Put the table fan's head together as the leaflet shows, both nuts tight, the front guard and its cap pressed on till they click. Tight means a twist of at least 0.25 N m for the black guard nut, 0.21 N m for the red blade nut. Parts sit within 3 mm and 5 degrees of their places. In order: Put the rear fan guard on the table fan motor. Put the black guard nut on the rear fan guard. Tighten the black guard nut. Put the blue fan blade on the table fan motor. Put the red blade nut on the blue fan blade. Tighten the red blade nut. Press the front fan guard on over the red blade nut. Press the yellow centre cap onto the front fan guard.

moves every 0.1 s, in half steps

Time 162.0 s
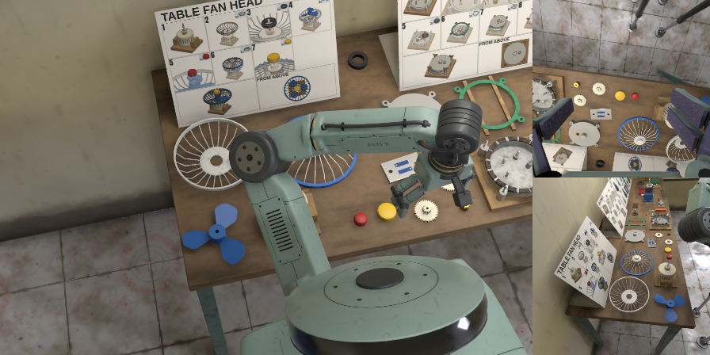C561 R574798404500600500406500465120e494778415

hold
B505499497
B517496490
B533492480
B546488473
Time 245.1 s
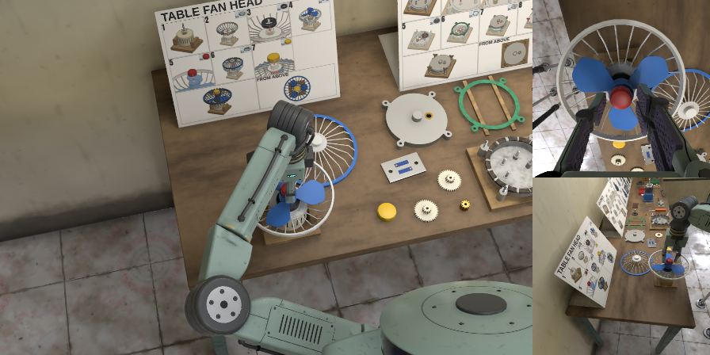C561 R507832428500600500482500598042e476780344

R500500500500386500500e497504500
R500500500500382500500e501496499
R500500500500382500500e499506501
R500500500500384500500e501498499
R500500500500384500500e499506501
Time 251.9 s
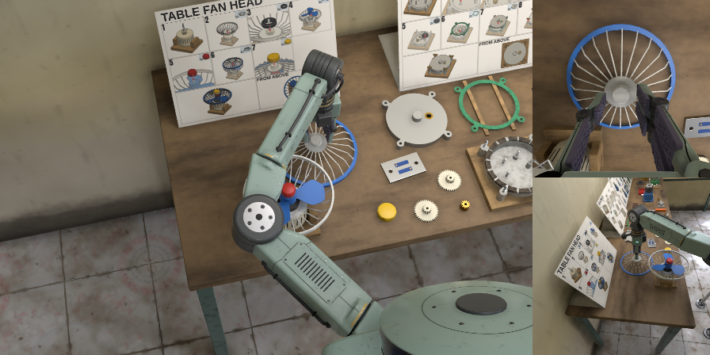C561 R524852474500600500597500524042e491799390

R500524500500500500475e499506499
R500512500e500502500
R500506500
hold
hold
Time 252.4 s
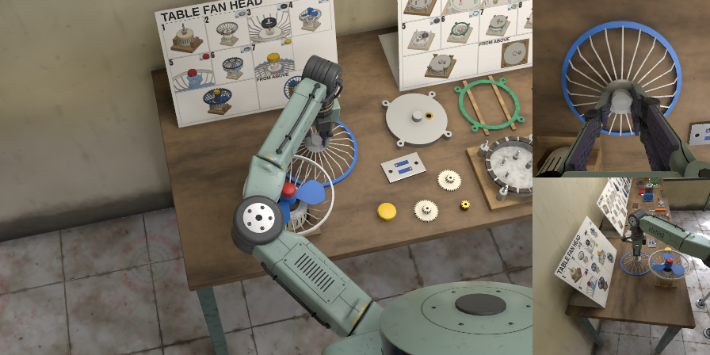C561 R524856474500600500597500524027e491800390

hold
hold
R501494504
R503484506
R505466511
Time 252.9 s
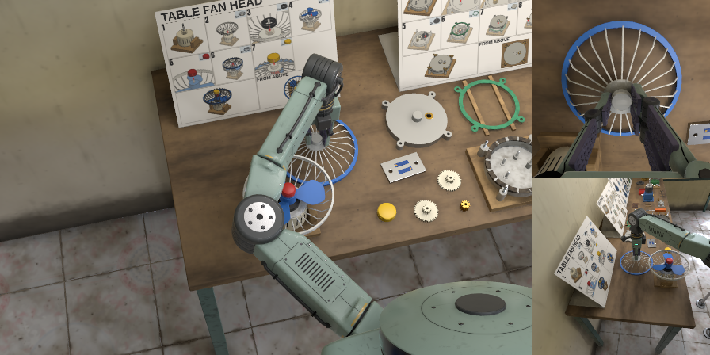C561 R524856475500600500597500524026e492799391

R507452516
R508446520
R509448522e525472518
R507462516e518476513
R504474510
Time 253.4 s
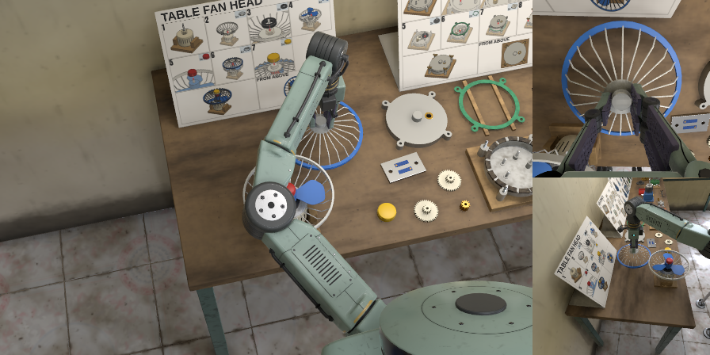C561 R526843479500600500597500524026e497794395

hold
hold
R500498500
hold
hold
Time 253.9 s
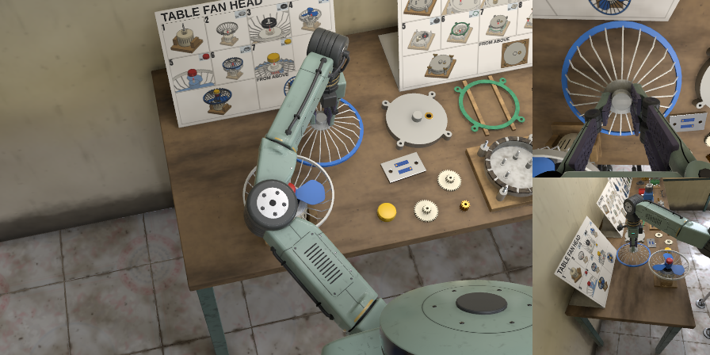C561 R526841480500600500597500524026e498793395

hold
R494488503
R489474505
R476448509
R464430509
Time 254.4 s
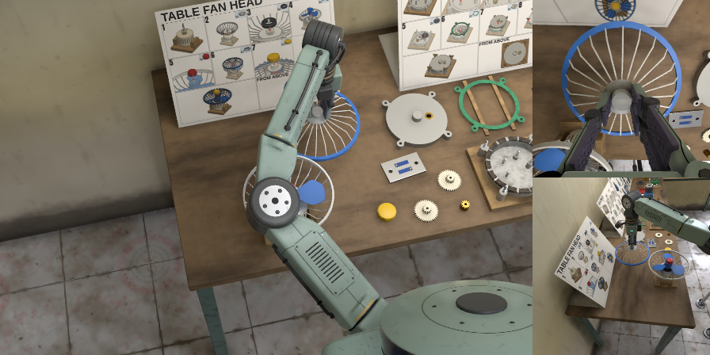C561 R523834481500600500597500523026e499791396

R455410504e517456498
R454408491e512452489
R450414467e492456471
R451434445e469468452
R457460422e447478432
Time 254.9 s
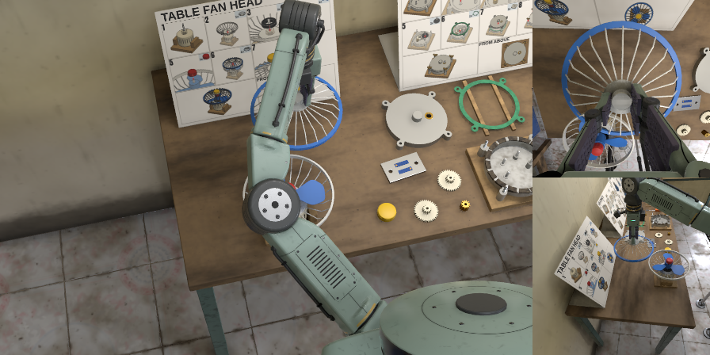C561 R510814473500600501597500523026e498781390

R466478403e436486414
R478498395e435498407
R487512392e439506406
R494524391e445510403
R498530392e454514407
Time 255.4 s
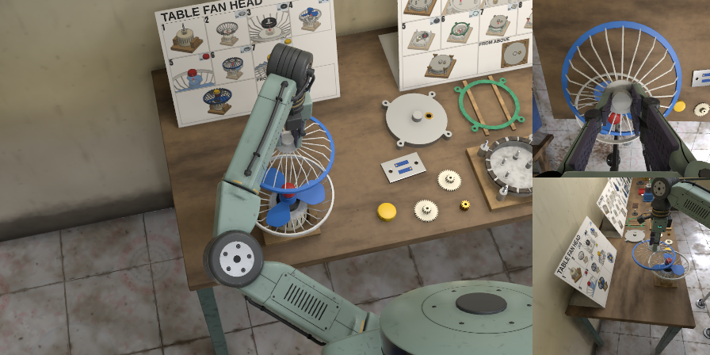C561 R506815446499600501597501523026e482780365

R500534401e462520412
R503532412e470520424
R503524436e482516446
R504514461e488510467
R502508482e495506486
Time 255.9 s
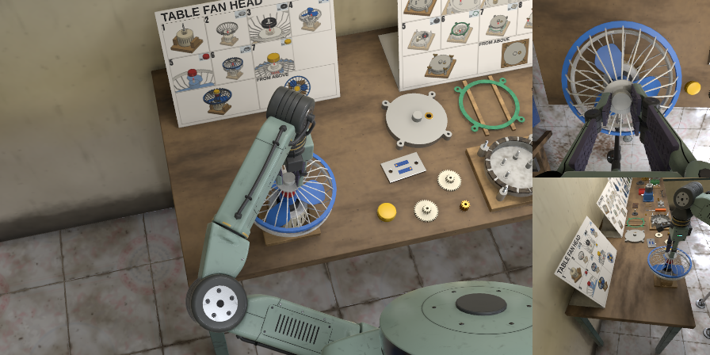C561 R507821429500600501597500524026e475784347

Re499500496
hold
hold
R503502500
R504506502
R501512501
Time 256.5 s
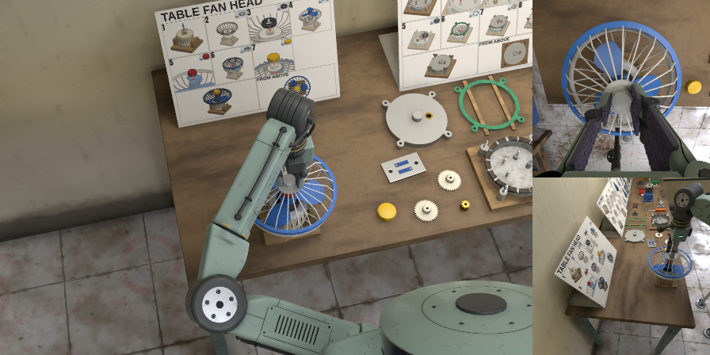C561 R507822428500600500597500524026e475784347

R499518501
R500518500
R500516500
R500514500
R500514500
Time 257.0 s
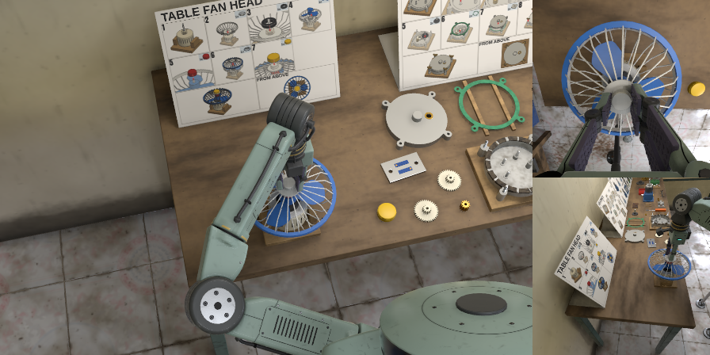C561 R507826428500600500597500524026e474787347

R501514501
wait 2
R501508501
R501502501
R501498501e501494499
R501496501e503492500
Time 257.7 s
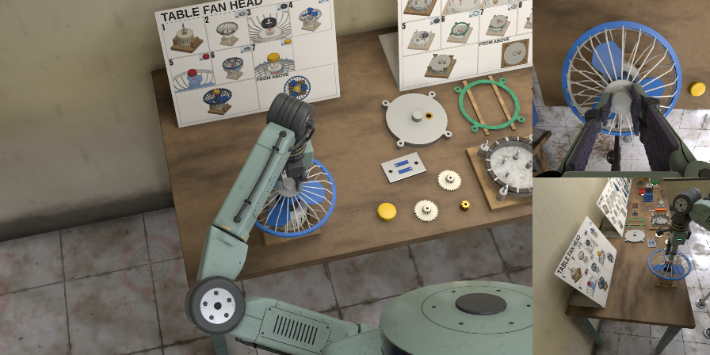C561 R507826428500600500597500524026e474786347

Re501494501
hold
hold
hold
R501498501500500500515
hold
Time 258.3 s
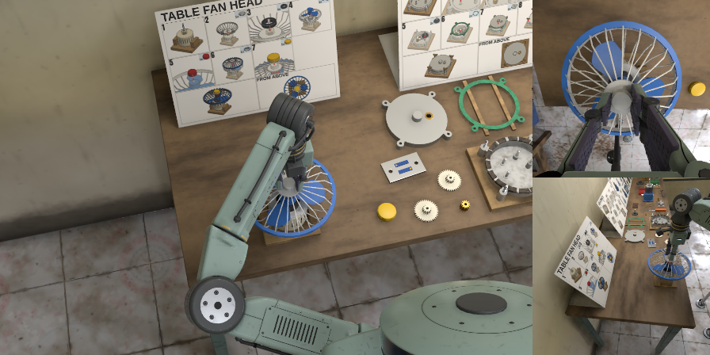C561 R507826428500600500597500524026e474786347

R501500501
hold
hold
hold
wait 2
R500488500
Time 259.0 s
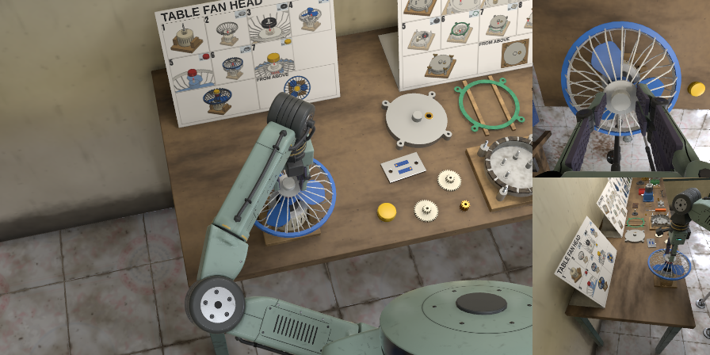C561 R507826428500600500597500524042e474786347

R504476499500500500516
R523472501
R547478503e511478517
R575486504e516474529
R595494504e520478539
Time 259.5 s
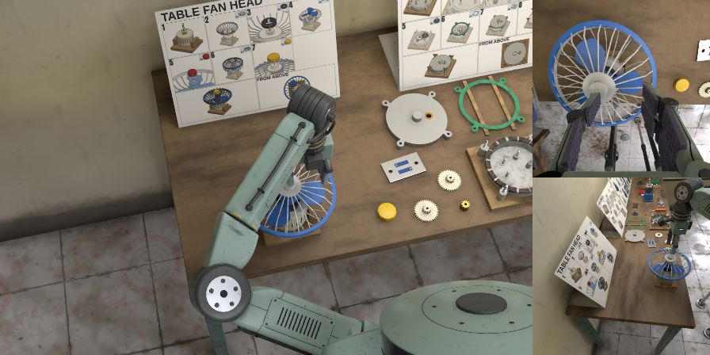C561 R519820429499600500597500524058e477781351

R606510505e520484547
R606524505e521488552
R606536505e522492556
R602542503e525498556
R596550503e526502557
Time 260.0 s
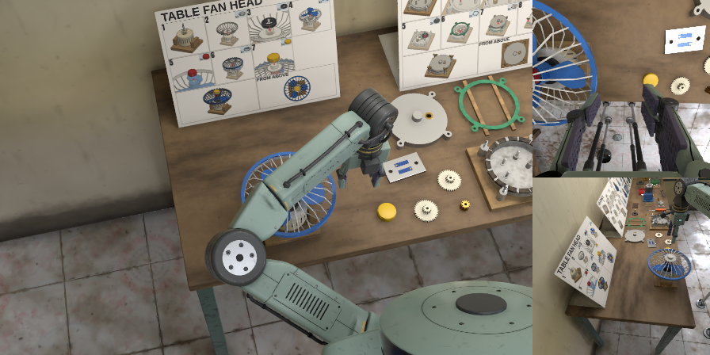C561 R544827430499600500597501524058e483778365

R590558503e522526567
R581570504e517550571
R565578505e515550560
R548584502e513540543
R533578500e508532529
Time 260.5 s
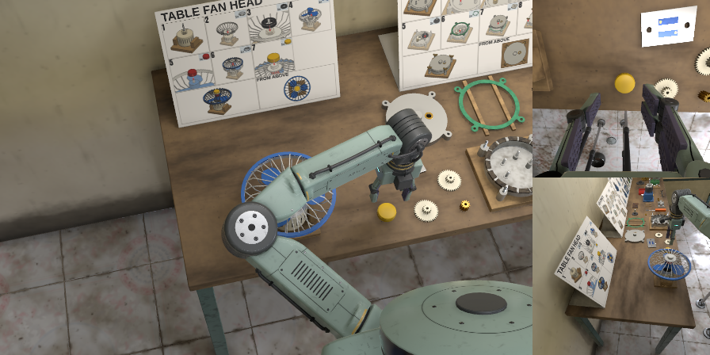C561 R564848431499600499597501524058e488787381

R518562499e501528516
R506540500e498518507
R500518500e497508500
hold
hold
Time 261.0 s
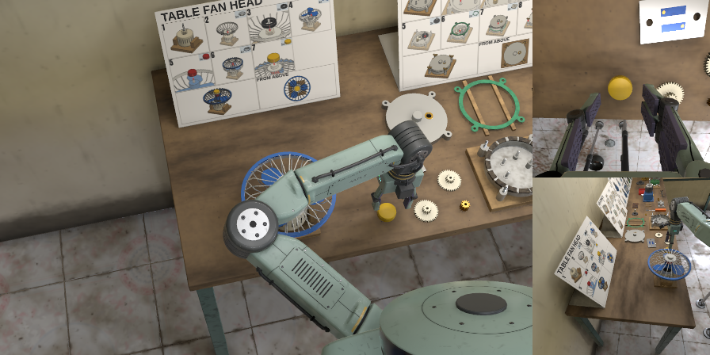C561 R565855431500600500597500524058e489791384

hold
R499506501
R499514501
R497528500
R497538500
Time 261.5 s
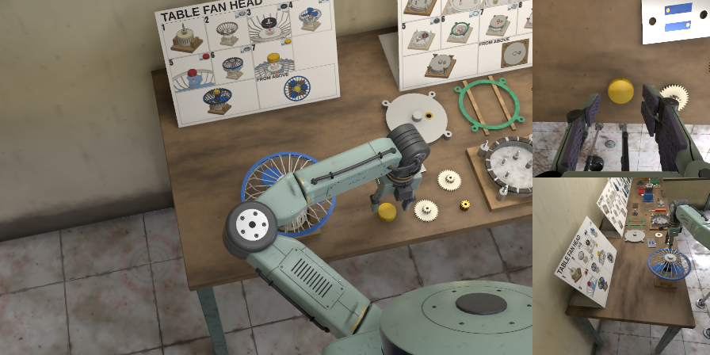C561 R565859431500600500597500524058e488793384

R497540500
R500534500e499512501
R500526500e499506501
R500516500500500500476
R500508500
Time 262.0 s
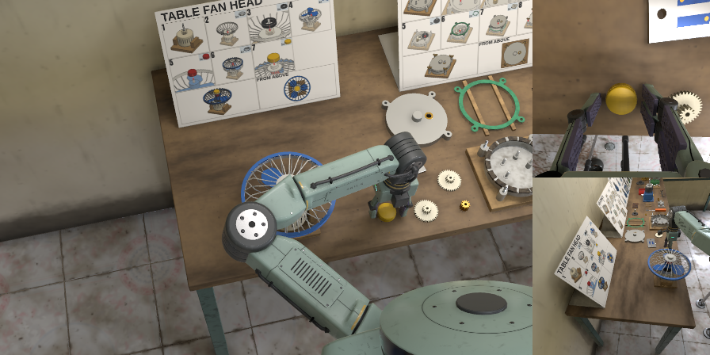C561 R565866431500600500597500524054e488796385

hold
hold
hold
hold
hold
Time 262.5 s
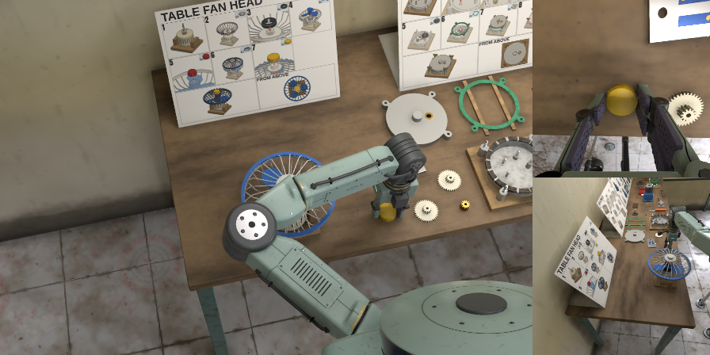C561 R565866431500600500597500524042e488796385

R500494500
R500484500
R500466500
R500452500
R499448499e500474492
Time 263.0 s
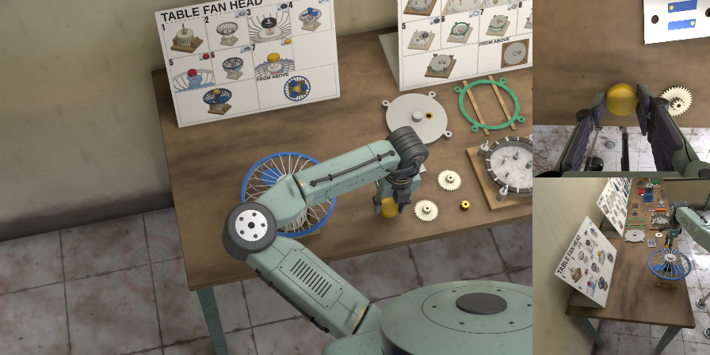C561 R565860431500600500597500524042e488794384

R500450500e503472492
R500462500e503480494
R500476500e500488497
R500488500
hold
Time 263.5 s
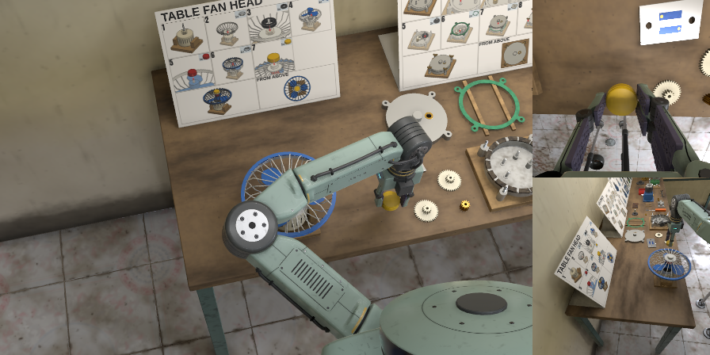C561 R564851431500600500597500524042e488789383

hold
hold
R492492500
R477480499
R458462499
R441446498e475484452
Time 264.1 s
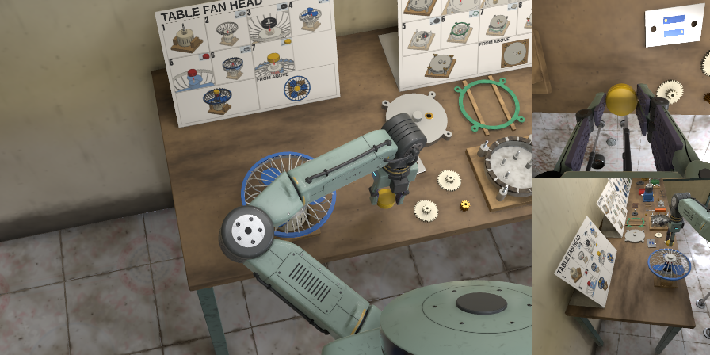C561 R560847431500600500597500524042e486789379

R429432498e474478443
R422424496e476478440
R421424495e479480443
R418424497e482482448
R415428497e485484451
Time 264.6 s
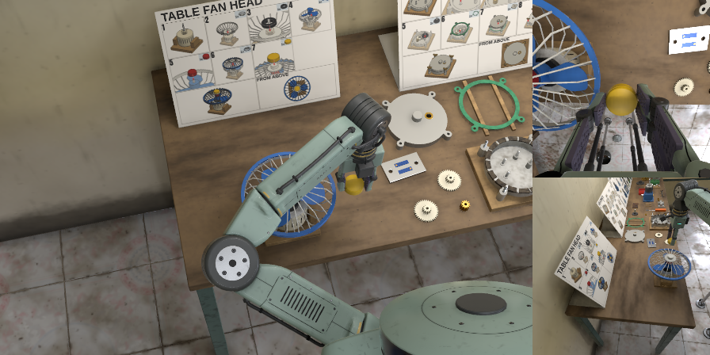C561 R542830430500600500597500524042e480783364

R412436497e487488454
R407450497e486496456
R398466497e486504456
R401490497e483514458
R414510499e487506460
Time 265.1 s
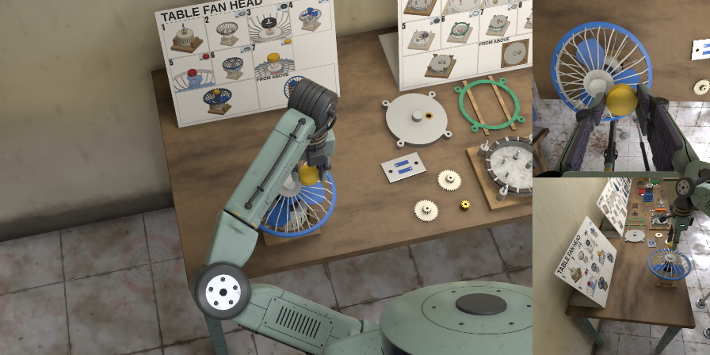C561 R515816429501600500597500524042e476784352

R443520498e494492464
R472522499e499490476
R492514500e500494489
Re500498494
hold
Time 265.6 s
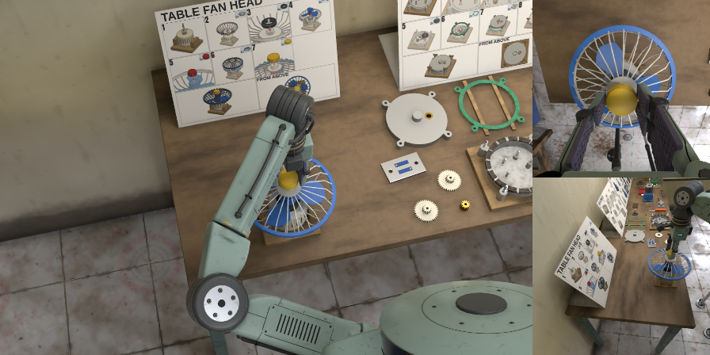C561 R506820428500600500597500524042e476782347

hold
R503502500
R504506502
R504512502
R501518501
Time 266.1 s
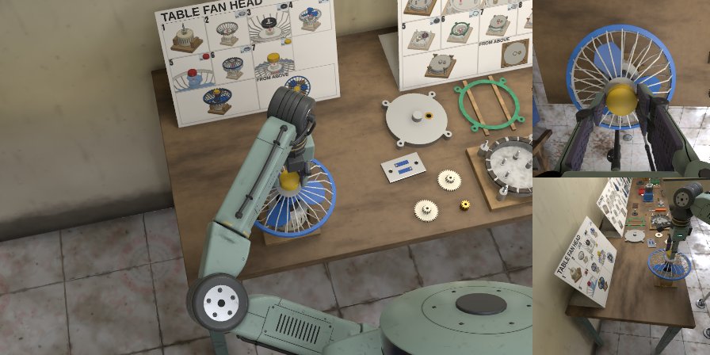C561 R507821428500600500597500524042e475783347

R500520500
R500520500
R500522500
R500516500
R501514501
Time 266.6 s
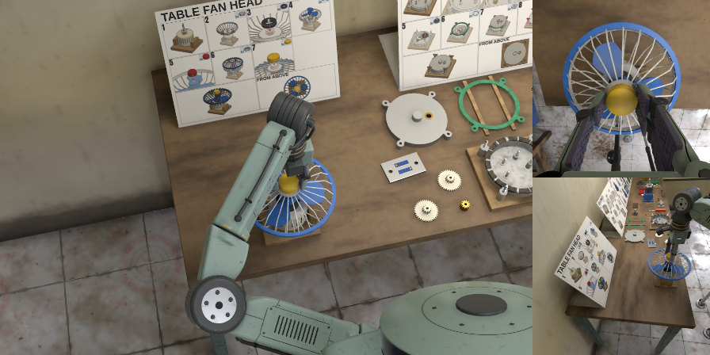C561 R507825428499600500597501524042e475785347

R501516501
hold
hold
R501516501
Re499502496
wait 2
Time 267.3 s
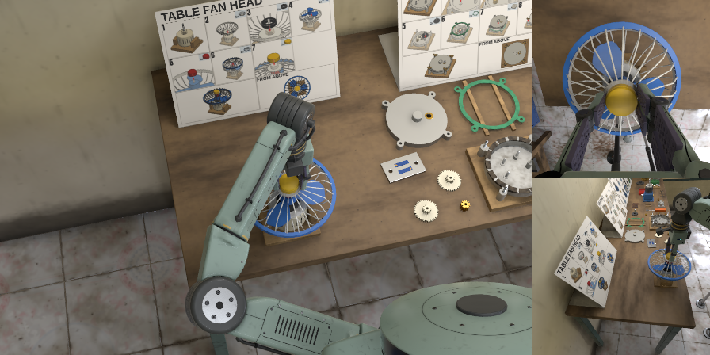C561 R507825428499600500597501524042e475785347

R501508501
R501502501
R501498501
R501496501
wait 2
R501498501501500499516
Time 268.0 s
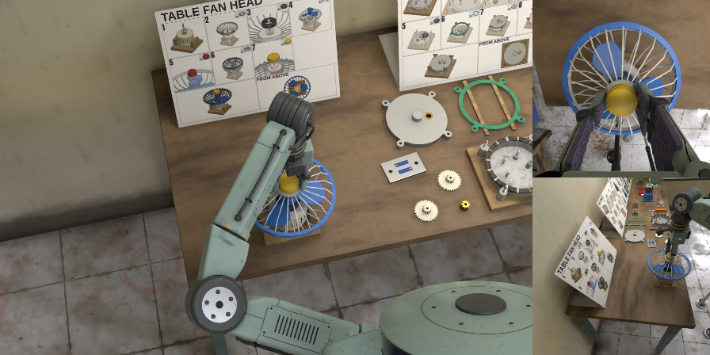C561 R507825428499600500597501524042e475785347

hold
hold
R500500500
hold
hold
hold
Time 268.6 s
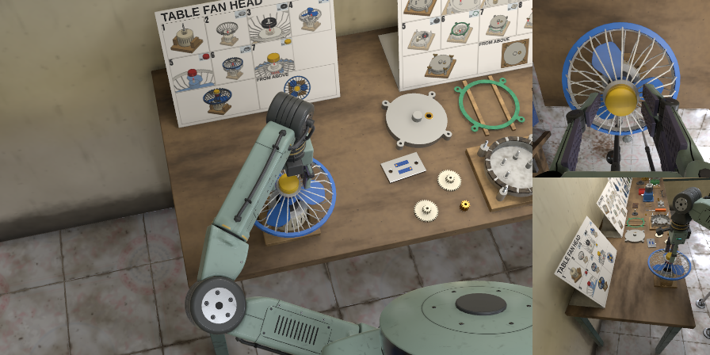C561 R507825428500600500597500524058e475785347

R500488500
R500474500500500500532
R500456500e508474503
R500442500e513466505
R501430501e515462508
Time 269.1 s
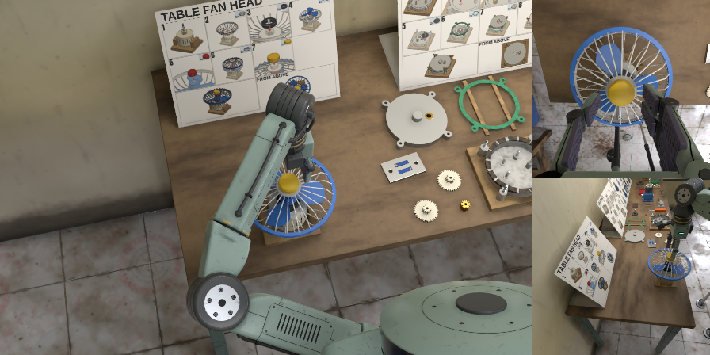C561 R507816429500600500597500524058e476781347

R500428500e517466509
R500444500e514474506
R501464499e510482505
R500484500
hold
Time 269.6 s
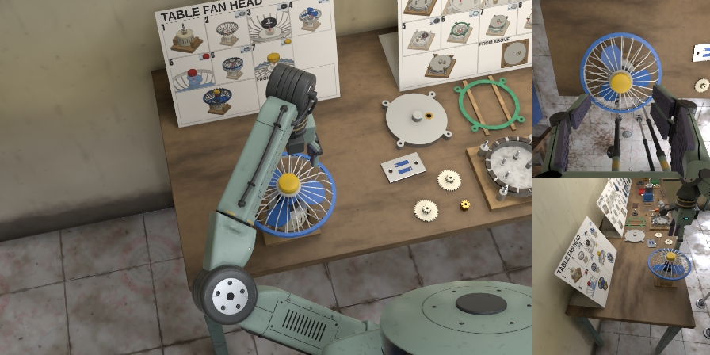C561 R507804428500600500597500524087e479775348

R500500500
hold
hold
hold
hold
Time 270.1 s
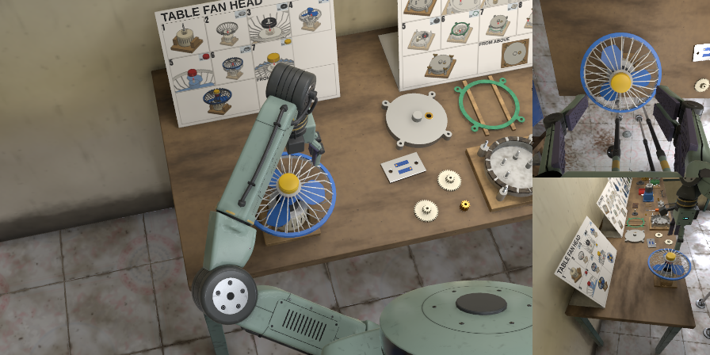C561 R507804428500600500597500524090e479775348

hold
hold
hold
hold
hold
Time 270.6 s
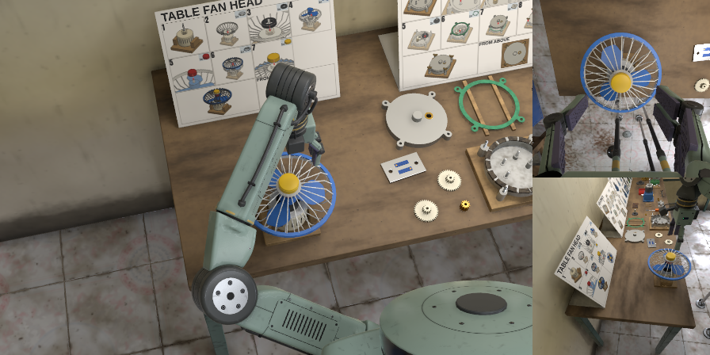C561 R507804428500600500597500524090e479775348

done
